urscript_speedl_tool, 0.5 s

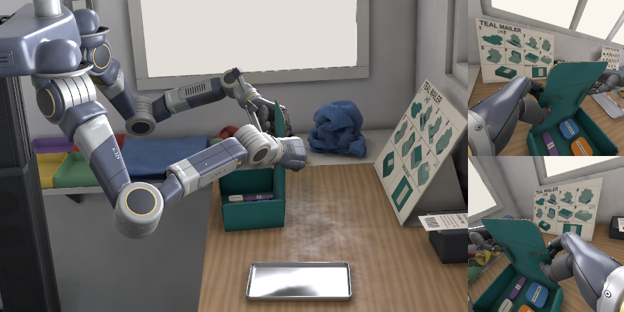R 86 636 1694, -13 62 77, 97 -7 22, 1, tips 16 38 122, 23 56 124, 6 52 123, -10 40 58, -21 39 53. L 71 636 1860, -3 62 -78, -99 8 10, 1, tips 16 -41 121, 23 -59 124, 5 -55 124, -10 -41 57, -22 -41 52. Base. Camera 810, -2 34 94, 100 6 0

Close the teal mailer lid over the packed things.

speedl(in_tool([0.000, -0.078, 0.016, -0.21, -0.12, -0.58]), a=5) # right
rq_move(255) # right
set_thumb([0.003, 0.025, -0.015]) # right
set_index([-0.003, -0.013, -0.007]) # right
set_middle([-0.002, -0.012, -0.007]) # right
set_ring([-0.001, 0.002, -0.002]) # right
set_little([-0.001, 0.002, -0.002]) # right
speedl(in_tool([0.002, 0.075, 0.016, 0.19, -0.12, 0.57]), a=5) # left
rq_move(255) # left
set_thumb([0.003, -0.025, -0.015]) # left
set_index([-0.002, 0.013, -0.006]) # left
set_middle([-0.001, 0.013, -0.007]) # left
set_ring([0.000, -0.005, -0.003]) # left
set_little([-0.001, -0.002, -0.001]) # left
set_base([0.000, 0.000, 0.000])
